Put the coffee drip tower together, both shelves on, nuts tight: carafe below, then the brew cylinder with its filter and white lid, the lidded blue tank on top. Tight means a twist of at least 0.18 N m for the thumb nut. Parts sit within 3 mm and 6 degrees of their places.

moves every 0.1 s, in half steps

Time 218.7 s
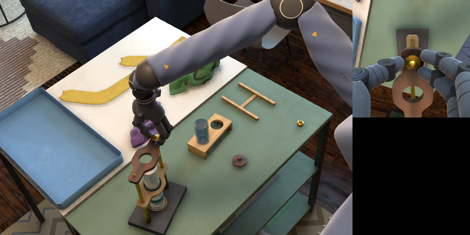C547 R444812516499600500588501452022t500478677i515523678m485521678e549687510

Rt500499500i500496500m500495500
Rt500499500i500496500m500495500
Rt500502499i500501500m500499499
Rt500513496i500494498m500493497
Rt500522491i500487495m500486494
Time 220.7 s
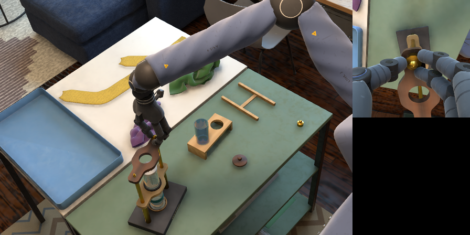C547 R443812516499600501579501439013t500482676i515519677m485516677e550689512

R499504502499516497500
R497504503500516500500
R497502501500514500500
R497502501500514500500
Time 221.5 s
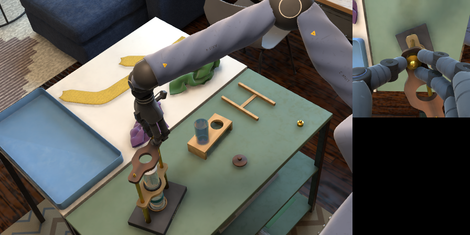C547 R443812517500600500566501425013t500482676i515519677m485516677e550691514

R497504501500506500500
hold
R497502501500506500500
hold
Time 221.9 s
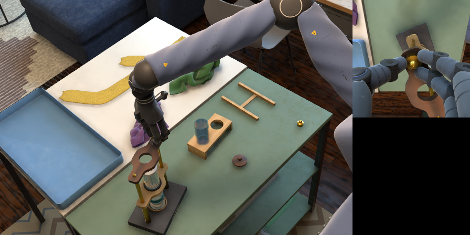C547 R443812517499600501564501423013t500482676i515519677m485516677e550691515

R497504501498506499500
R497504501499506497500
R497504501501506498500
R497504501500506500500
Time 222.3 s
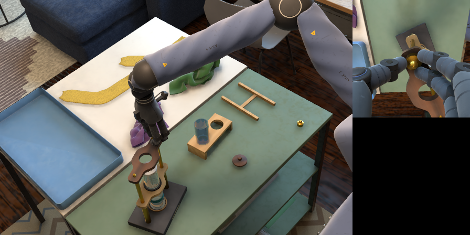C547 R443812517500600501561501421013t500482676i515519677m485516677e549691515

R497504501500506500500
R497504501500506500500
hold
R497504501500500500500
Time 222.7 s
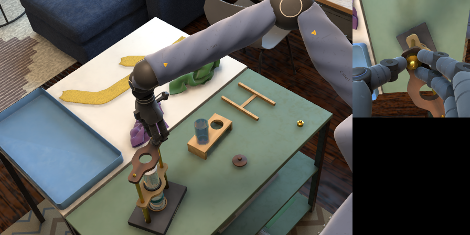C547 R443812517499600501559501420013t500482676i515519677m485516677e550692515

hold
hold
hold
hold
R497504501500508500500
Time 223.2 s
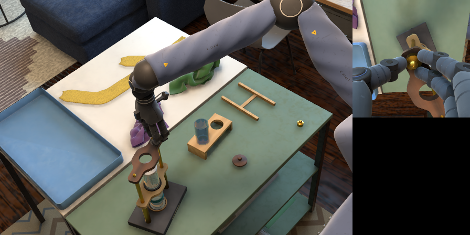C547 R443812517499600501560502420013t500482676i515519677m485516677e550692515

R495504502500514500500
R495504502498516499500
R497504503499516497500
R497502503501516498500
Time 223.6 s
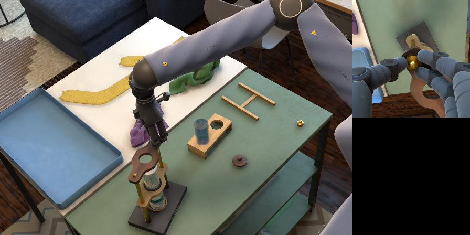C547 R444812517500600501551501414013t500482676i515519677m485517678e550693516

R496502500500516500500
R496502500500516500500
R496502500500516500500
R496504500t500523489i500481492m500478491
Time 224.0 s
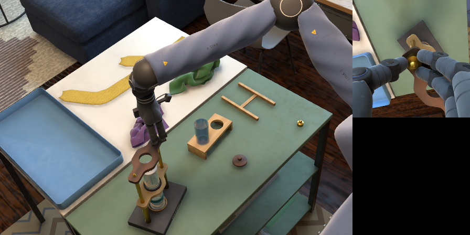C547 R444811517499600501542501409012t500483675i515518677m485518678e550694517

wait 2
Rt500511496i500491497m500488496
R494504500498502499500t500501500i500501500m500499500
Rt500499500i500501500m500501500
Rt500498500i500502500m500503500
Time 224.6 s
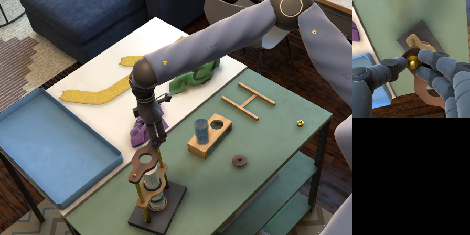C547 R444811517499600501541501409016t500482676i515520678m485520679e550694518

R496506500499500497500t500498499i500501499
hold
R496506500i500501500
hold
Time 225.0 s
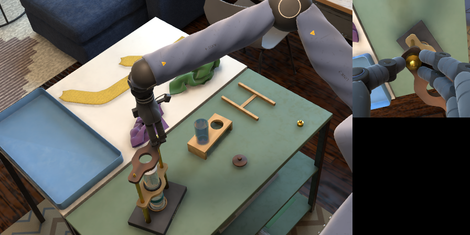C547 R444811517500600500541500409020t500480675i515522677m485522679e549694517

hold
R497506501
R497508501
R497508501i500499500
Ri500498500
hold
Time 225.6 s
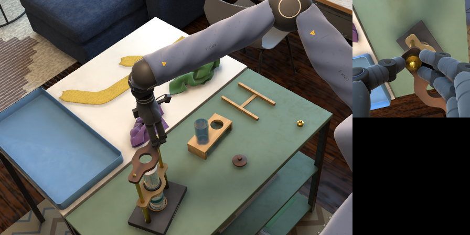C547 R444812517500600500541500409019t500479675i515521678m485522679e549694518

hold
Rt500497501i500496500m500494499
Ri500501500
Rm500494499
R497504503t500503499i500497499
Rt500514495i500488497m500489496
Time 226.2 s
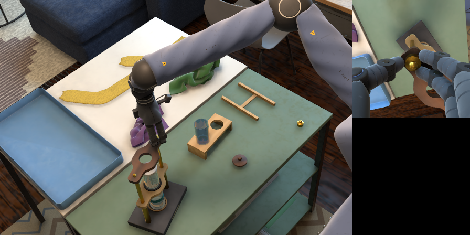C547 R444812517500600500541500409018t500479676i515520677m485518678e549695518

Rt500524490i500481493m500481492
Rt500524489i500480492m500479491
Ri500480492m500479491
Rt500523489m500478491
hold
Ri500480492
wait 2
R497504501500508500500
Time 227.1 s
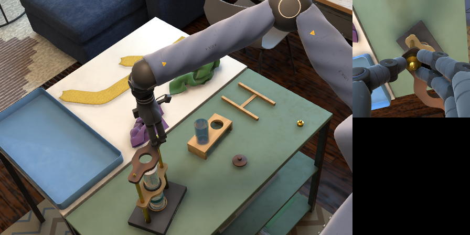C547 R444812517500600500540500408013t500482675i515518677m485517678e549695518

R497504501500516500500
R497504501500518500500t500521491i500482493m500481492
R497504501500518500500t500522490i500481493m500480491
R497504501500520500500t500523489i500481492m500478491
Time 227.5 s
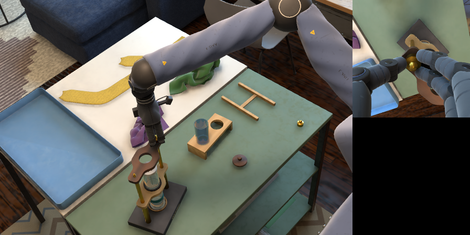C547 R444812517500600500528500404013t500482675i515517677m485517678e550696519

R499504502500520500500
R497504501500514500500
R497504501500510500500
R497504501500508500500
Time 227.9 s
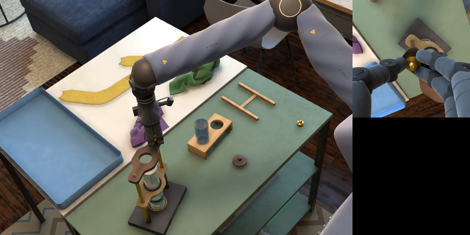C547 R444812517500600500519500402013t500482675i515517677m485517678e550697521

R497504501500508500500
R497504501501508498500
R497504501501508498500
R497504501500508500500
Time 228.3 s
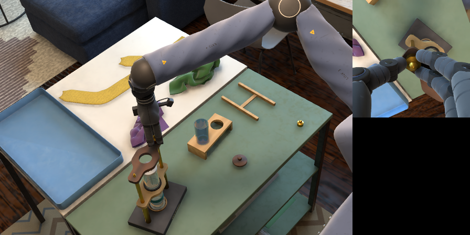C547 R444812517500600500515500401013t500481675i515517677m485517678e550697521

R497504501500508500500
R497504501500498500500
hold
hold
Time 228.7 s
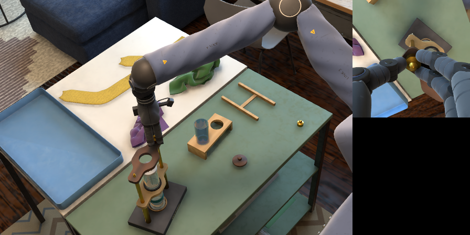C547 R444812517500600500516500401014t500481675i515517677m485518678e550698521

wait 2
Rt500518492i500486495m500483493
Rt500506498i500495499m500494498
R497502501t500499500i500501500m500501500
Rt500498500i500502500m500502500
Rt500497500i500503500m500503500
Rt500497500i500504500m500503500
Rt500490500i500511500m500511499
Rt500492500
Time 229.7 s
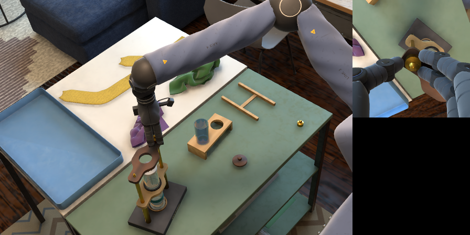C547 R444812517500600500515500401025t500475676i515523678m485524678e550697521

Rt500494501m500506500
Ri500502500
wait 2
R495502502
R496498500
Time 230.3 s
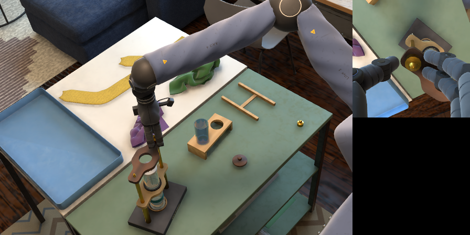C547 R444812517500600500515500401038t500469677i515529678m485530678e550697521

R497494501
R497488501
R497480503
R496460500
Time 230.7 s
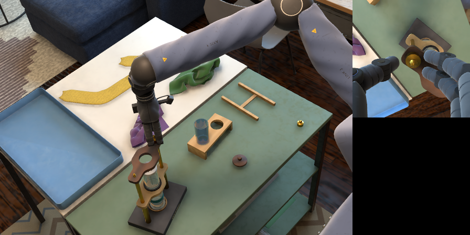C547 R444808517500600500515500401038t500469677i515529678m485530678e551696520

R499442502
R520438510
R541448521499502497500
R561478535e570460519
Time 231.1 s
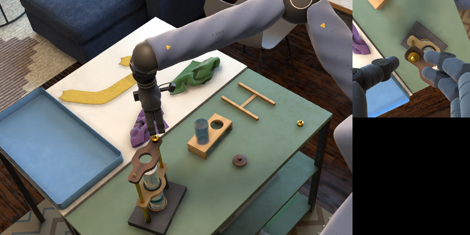C547 R449795519500600500514500401038t500469677i515529678m485530678e557689519

R574510540
R578524542
R574528540
R573532538
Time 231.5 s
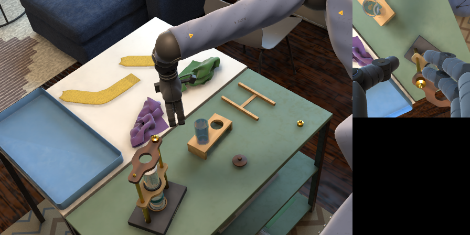C547 R466798528500600500514500401038t500469677i515529678m485530678e572687529

R571536537e577494535
R571540537e577496533
R571542537e577500535
R572544542e577504535
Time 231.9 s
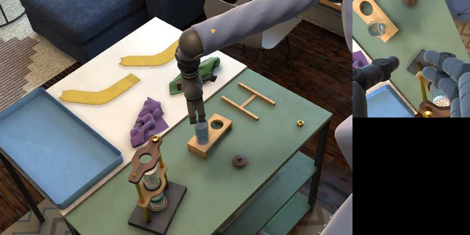C547 R482806536500600500514500401038t500469677i515529678m485530678e586689537

R570544541e575506532
R568544540e576508530
R569542538e577508529
R569544536e576508526
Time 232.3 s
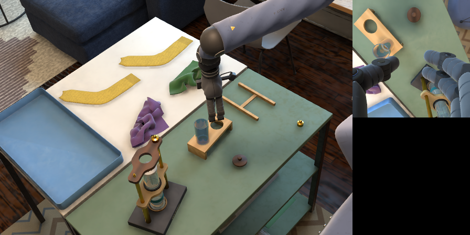C547 R498815544500600500514500401038t500469677i515529678m485530678e600693544

R571548539e577510524
R571548539e577512522
R571546539e584532533
R569546538e590546540
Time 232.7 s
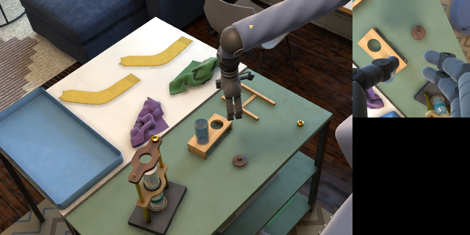C547 R514824552500600500514500401038t500469677i515529678m485530678e614698551

R570546541
R569546538
R568544536e590546527
R568544536e590554527
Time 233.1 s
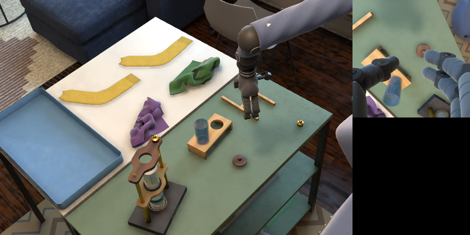C547 R530834560500600500514500401038t500469677i515529678m485530678e629709558

R570546541e587538515
R570546541e581526507
R571546537e583522503
R571546539e590540506
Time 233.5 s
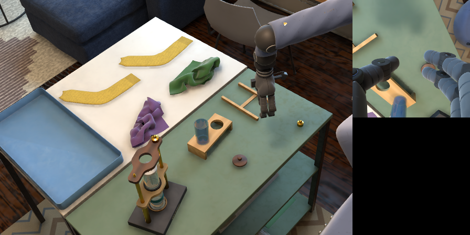C547 R546843569500600500514500401038t500469677i515529678m485530678e644717561

R570544541e596558508
R570546541e592550502
R572546542e584532495
R569546538e581528491
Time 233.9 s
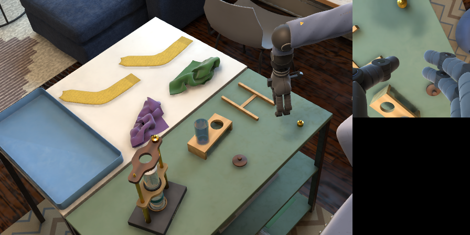C547 R562852578500600499514499401038t500469677i515529678m485530678e659728563

R569546536e580528489
R570548535e581532487
R568548534e586558489
R560556533
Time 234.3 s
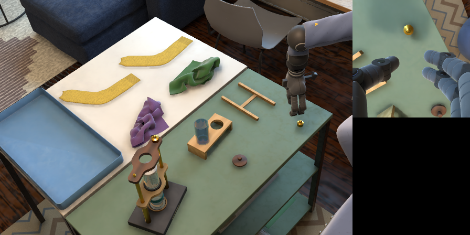C547 R578862585500600499514499401038t500469677i515529678m485530678e672737562

R551566529
R528568516
R511564504e533552498
R502550501e531548497
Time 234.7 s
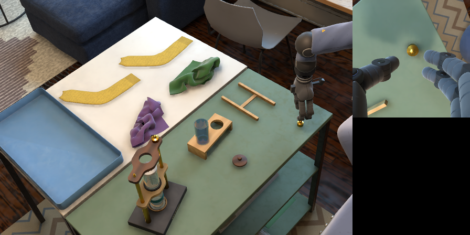C547 R586876589501600499514499401038t500469677i515529678m485530678e677748563

R500536500
R497518501
R497506501
hold
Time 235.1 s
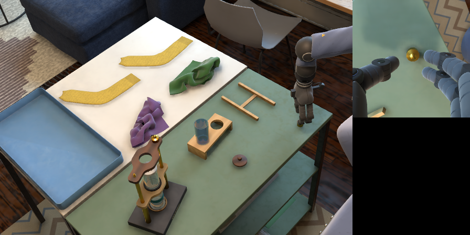C547 R586880589501600500514500401038t500469677i515529678m485530678e677751563

hold
hold
R499508502
R499512502
R499514502499500502500
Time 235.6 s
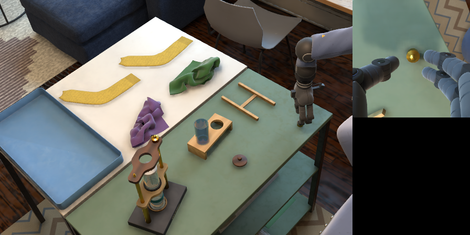C547 R586881589500600500514500401038t500469677i515529678m485530678e677752563

R497514501
R497514501
R497514503
R497514503
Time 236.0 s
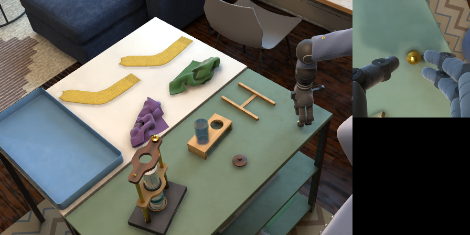C547 R586884589500600500514500401038t500469677i515529678m485530678e678753564

R497514501
R497512501
R497512501
R498514499
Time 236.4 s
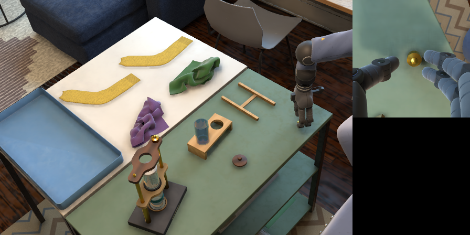C547 R586886589500600500514500401038t500469677i515529678m485530678e677754564

R500514500e525514493
R500514500e529522492
R499512502e532520491
R497512501e527512491
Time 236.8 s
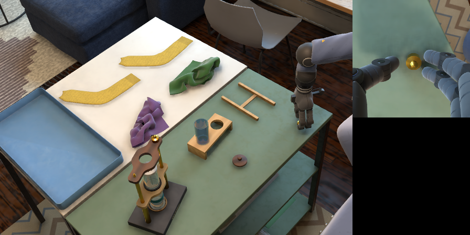C547 R586889589500600500514500401038t500469677i515529678m485530678e678758564

R496508500
R496506500
R496506500
R497508501
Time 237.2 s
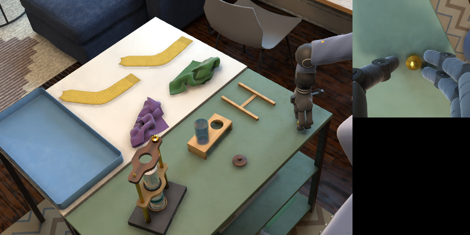C547 R586889589500600500514500401038t500469677i515529678m485530678e678759564

hold
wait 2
Rt500505500i500496501m500495500
hold
Rt500505500i500496500m500494500
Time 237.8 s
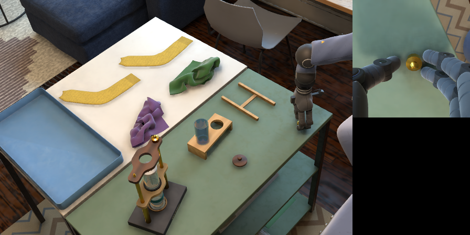C547 R586890589500600500514500401031t500473677i515527678m485526678e678759564

Rt500505500i500494500m500494500
Rt500505500i500494500m500495500
Rt500505500i500495500m500494500
Rt500505500i500494500m500494500
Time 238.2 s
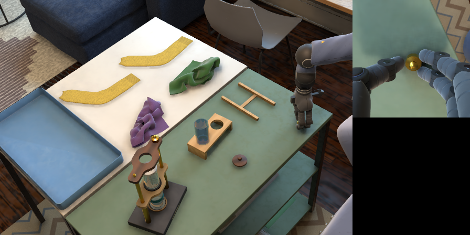C547 R586890589500600500514500401020t500478677i515521678m485521678e678759564

Rt500505500i500494500m500498500
Rt500501499i500499499m500498499
Rt500505498i500496498m500494498
Rt500510496i500493497m500490497
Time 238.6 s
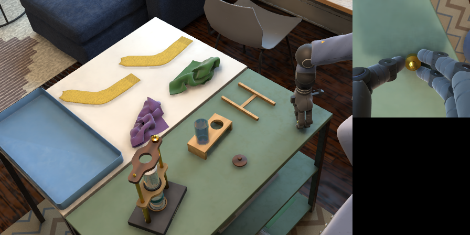C547 R586890589500600500514500401017t500479677i515519678m485519678e678759564

Rm500491497
Rt500510496i500493497
Rt500510496
Ri500492497m500491497
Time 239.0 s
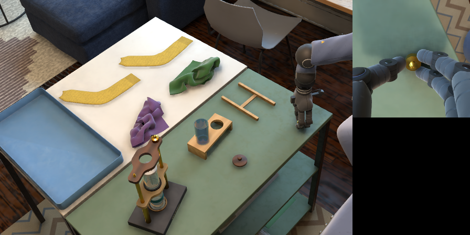C547 R586890589500600500514500401015t500480676i515518678m485518678e678759564

hold
Rt500511496
R497500501
R498496499m500490497
R498490499
R497482501i500491497m500490496
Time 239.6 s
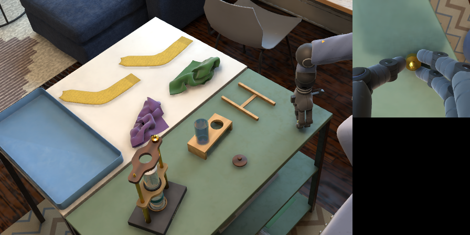C547 R586888589500600500514500401015t500481676i515518678m485518678e678759564

R497468503501500498500t500512495
R497450503t500513495m500489496
R494434500501498498500i500490497
R491424494e528460483
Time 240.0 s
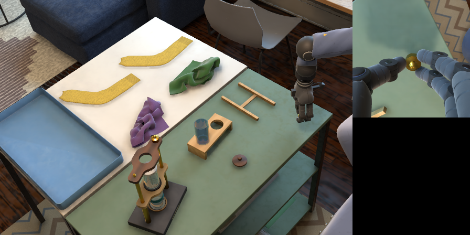C547 R586878589500600500515500401015t500481676i515518678m485518678e680755563

R480422490500494500500
R466428482500490500500
R455438473499488497500
R446446468499486497500e481458499
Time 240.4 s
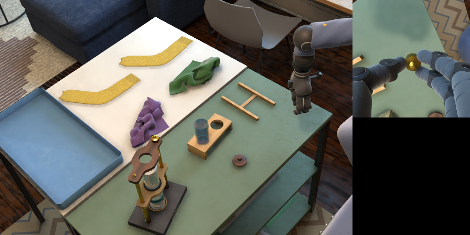C547 R580862585500600501521501402015t500481676i515518678m485518678e678747562

R441450464499484497500e475440497
R440452461498482499500e472440495
R442454462498482499500e476450495
R444454462500482500500e476460495
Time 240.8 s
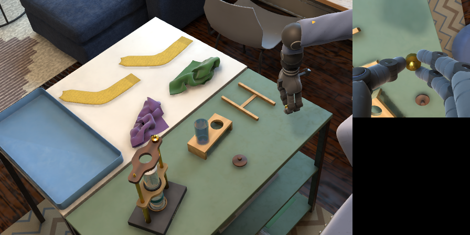C547 R568851576500600501533501406015t500481676i515518678m485518678e667736563

R442454462500484500500e478464496
R440452461498484499500e477456493
R443454460498482499500e469436486
R445452461498482499500e471434482
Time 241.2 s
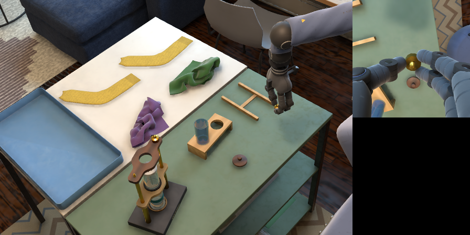C547 R556840568500600501545501411015t500481676i515518678m485518678e656725563

R444450462500482500500e474446483
R442452462500482500500e473458487
R438450462498484499500e470460488
R437452464498484499500e468462487
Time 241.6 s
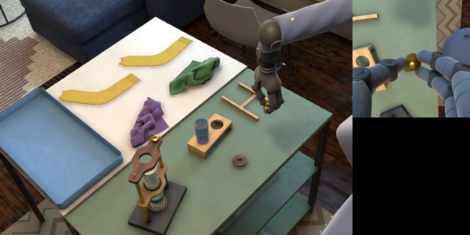C547 R544829559500600501556501417015t500481676i515518678m485518678e645715560

R438454467500482500500e468446477
R439452465499482502500e467428465
R442452462498482499500e468434468
R442456462498482499500e469452475
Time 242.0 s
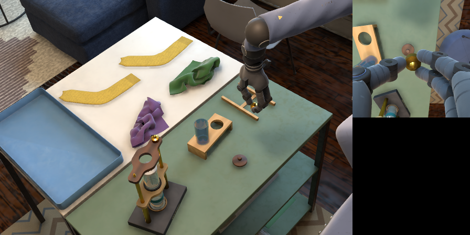C547 R531818551500600501567501426015t500481676i515518678m485518678e633703555

R439460463500482500500e470462477
R438460462500482500500e468464477
R435464459500482500500e464466477
R434470456498480499500e461468478
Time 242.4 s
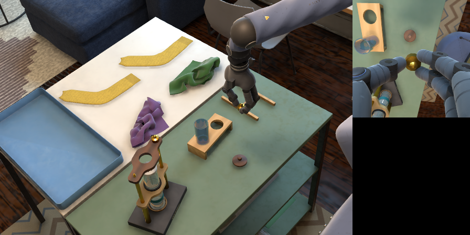C547 R518809542500600501577501436015t500481676i515518678m485518678e621696551

R432474455497478501500e460470477
R431476457499478502500
R434476456500478500500
R434474456500478500500
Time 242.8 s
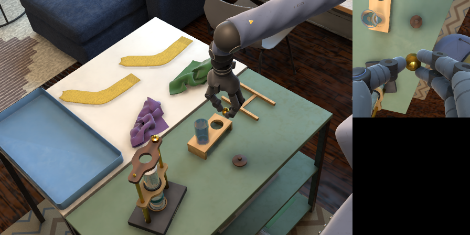C547 R504803532500600501586500449015t500481676i515518678m485518678e608692546

R432474455500478500500
R431474453500478500500e457468463
R430474455499478502500e457468461
R430474455499478502500e457470461
